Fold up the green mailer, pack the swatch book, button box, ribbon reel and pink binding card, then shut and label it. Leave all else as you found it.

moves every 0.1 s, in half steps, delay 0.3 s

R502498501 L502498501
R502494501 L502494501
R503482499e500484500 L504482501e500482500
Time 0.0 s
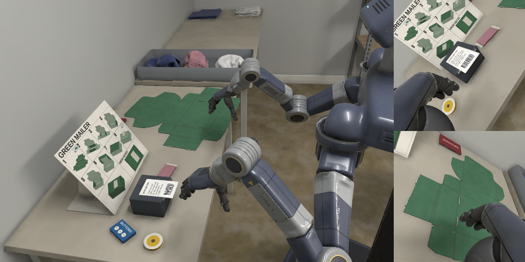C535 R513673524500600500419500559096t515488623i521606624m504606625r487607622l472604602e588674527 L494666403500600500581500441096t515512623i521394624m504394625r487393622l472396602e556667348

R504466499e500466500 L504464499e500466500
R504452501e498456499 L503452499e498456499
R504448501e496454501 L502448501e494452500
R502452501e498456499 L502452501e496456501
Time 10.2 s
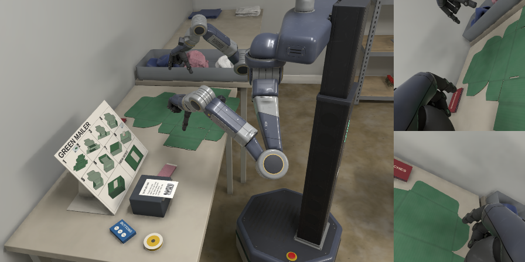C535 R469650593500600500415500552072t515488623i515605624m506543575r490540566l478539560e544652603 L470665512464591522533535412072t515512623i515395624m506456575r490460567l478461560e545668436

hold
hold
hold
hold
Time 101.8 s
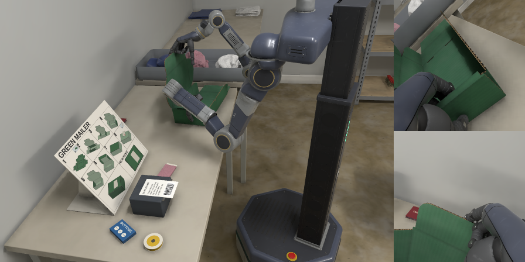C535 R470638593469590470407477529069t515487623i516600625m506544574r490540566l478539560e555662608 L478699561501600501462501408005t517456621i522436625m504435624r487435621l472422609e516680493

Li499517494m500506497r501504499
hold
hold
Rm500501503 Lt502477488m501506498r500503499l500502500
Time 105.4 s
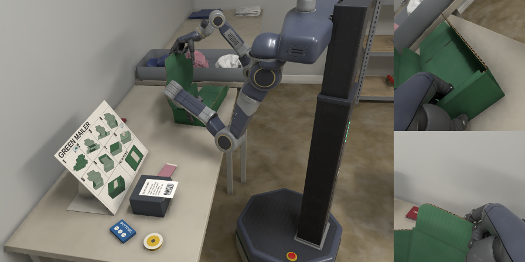C535 R471638593468590470407477529069t515487623i516600625m506543574r490540566l478539560e556662608 L478700561500600502461501408003t516455621i521437625m504437624r488438621l473437608e517681492

hold
L503520497
hold
R500502500m500503502
Ri499491502
hold
hold
hold
hold
hold
hold
Rm500502503
hold
hold
hold
hold
hold
hold
Ri501491502
Rm500503502
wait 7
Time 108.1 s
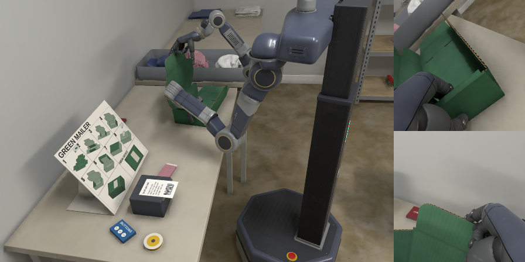C535 R471638593469590470407477529069t515487623i516600625m506544574r490540566l478539560e555662608 L478700561500600502461502408003t516455621i521437625m504437624r487437621l473437608e517681492

Rm500502503
hold
hold
hold
hold
hold
Rm500502502
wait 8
Ri500491502
hold
hold
hold
hold
Ri501491502
Rm499502501
hold
hold
Rm500502502
hold
Ri499492502
hold
Rm500502503
hold
hold
hold
hold
hold
hold
hold
Ri499490502
hold
hold
R501492528500496500500t500506501i500493502m500501501
R502484558497494503500t500512502i500497501
R503480579490500509500t500515501i500499500m501500500 L503520499
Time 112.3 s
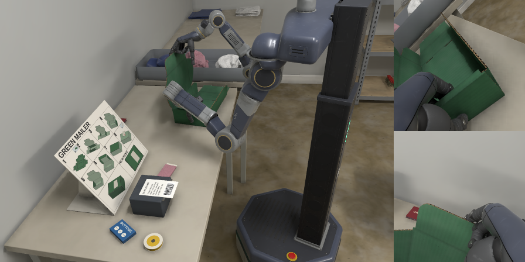C535 R471638593469590470407477528069t515488623i515600625m506543574r490540566l478539560e555662608 L478700561500600502461502408003t516455621i521437625m504437624r487437621l473437608e517681492

R504480577486506516500t500513500m500500499
R499492554489506515500t500502500i500500499
R492506529492504510500t500508500i500487501m500500499r500501498l500500499
R492508510t500504500i500497500m500499500r500501500l501500500
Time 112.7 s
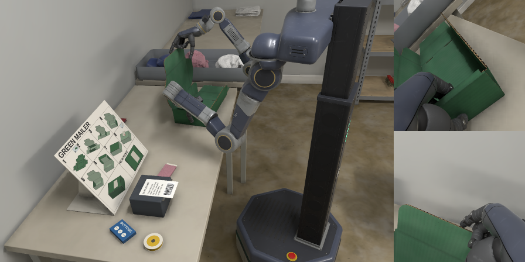C535 R471634609461585464409472531051t515505624i515598625m506544574r490540566l478539560e558661612 L478700561500600502461501408003t516455621i521437625m504437624r487437621l473437608e517681492

R497504503497502501500i500497500
Ri500499499m500500501r500500501
hold
Ri500496500
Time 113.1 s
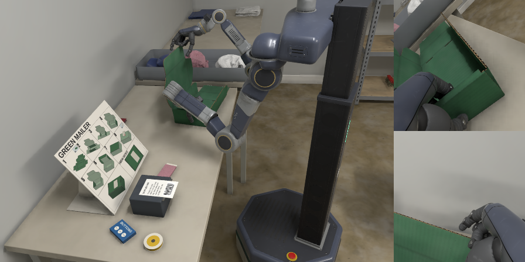C535 R469634611458582462411469533044t515508625i515591626m506543574r490541566l479539560e560663612 L478700561500600502461502408003t516455621i521437625m504437624r487437621l473437608e517681492

Rt500503500i500496500m500500499r500500499
Rt500509499i500491500m500500497r500500497l500500498
Rt501515499i501487500l500500497
Rt501515498i501486499m500500497r500500497
Rt501514498i501487498m500500497r500500497l501500497
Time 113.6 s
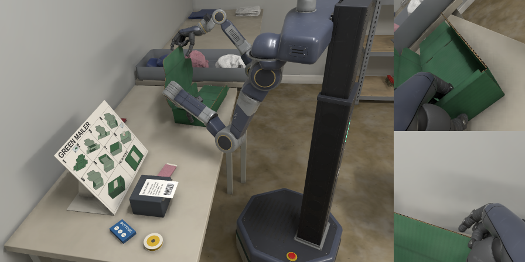C535 R469634611458582462411469533037t515512624i515584625m506544573r490541565l479539559e560663612 L478700561500600502461502408003t516455621i521437625m504437624r487437621l473437608e517681492

Rt500512498i500489498m500500497r500500497
Rt500510499i500491499m500500497r500500497l501501498
Rt500507499i500493499m500500497r500500497l500500498
Rt500506499i500492498m500500497r500501497l500500498
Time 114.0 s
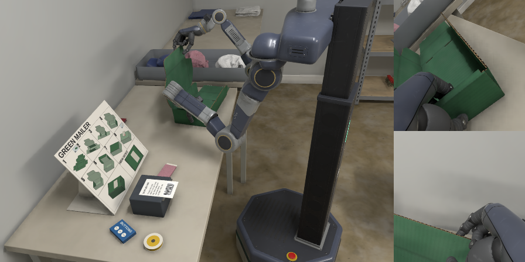C535 R469634611458582462411469533010t516530622i516567624m506544569r490541561l479539555e560663612 L478700561500600502461502408003t516455621i521437625m504437624r487437621l473437608e517681492

Rt500506499i501492498m500500497r500501497l500500498
Rm500500497l500501498
Rt500504500i501494499m500501498r500501499
Ri500495499l500501499
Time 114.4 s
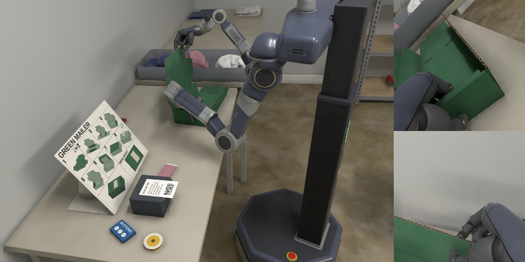C535 R469634611457582462411469533000t516539621i516561623m506544565r490541557l479540553e560663612 L478700561500600502461502408003t516455621i521437625m504437624r487437621l473437608e517681492

Rt500503499i500495499m500501499r499502499l500501500
Rt500504499i500494499l500501500
hold
R503506497501500503500t500505499i501493498
R513508494507500517500
R520512492512500527500i501493498
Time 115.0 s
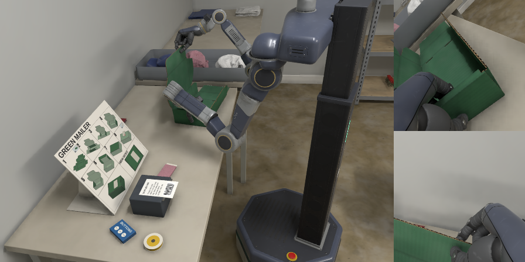C535 R469634611457582462411469533000t516542621i516557623m506545562r490543556l478542551e560663612 L478700561500600502461502408003t516455621i521437625m504437624r487437621l473437608e517681492

R525516489513500532500i501492498
R525518489513500532500
R525520489511500531500t499505499i501491497
R520526490511498531500
